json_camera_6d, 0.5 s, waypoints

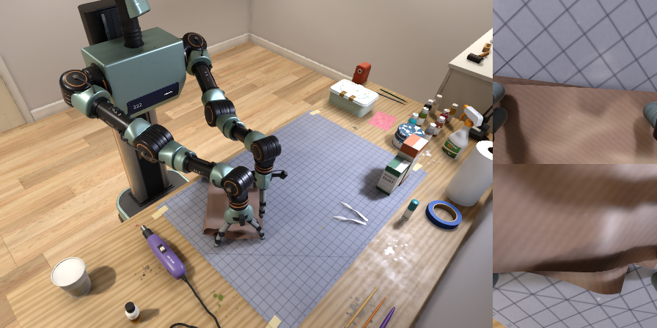R -23 243 1040, 0 83 56, 96 -16 22, 126, tips 0 -75 145, 12 75 146, -12 74 146. L 47 122 1136, -6 72 69, 6 69 -72, 117, tips 0 68 146, 12 -66 147, -12 -67 147. Camera 916, 4 -72 -70
{"right": {"position": [-0.023, 0.243, 1.040], "rotation": [-0.274, -0.542, 0.794, 0.962, -0.159, 0.224], "gripper": 0.126, "thumb": [0.000, -0.075, 0.145], "index": [0.012, 0.075, 0.146], "middle": [-0.012, 0.074, 0.146]}, "left": {"position": [0.047, 0.122, 1.136], "rotation": [0.997, -0.001, 0.083, 0.060, 0.691, -0.720], "gripper": 0.117, "thumb": [0.000, 0.068, 0.146], "index": [0.012, -0.066, 0.147], "middle": [-0.012, -0.067, 0.147]}}

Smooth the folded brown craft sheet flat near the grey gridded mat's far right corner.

{"right": {"position": [-0.024, 0.245, 1.044], "rotation": [-0.275, -0.542, 0.794, 0.961, -0.147, 0.233], "gripper": 0.126, "thumb": [0.000, -0.076, 0.145], "index": [0.012, 0.073, 0.146], "middle": [-0.012, 0.074, 0.146]}, "left": {"position": [0.068, 0.127, 1.138], "rotation": [1.000, 0.009, 0.001, -0.005, 0.668, -0.744], "gripper": 0.124, "thumb": [0.000, 0.071, 0.145], "index": [0.012, -0.070, 0.147], "middle": [-0.012, -0.070, 0.147]}}
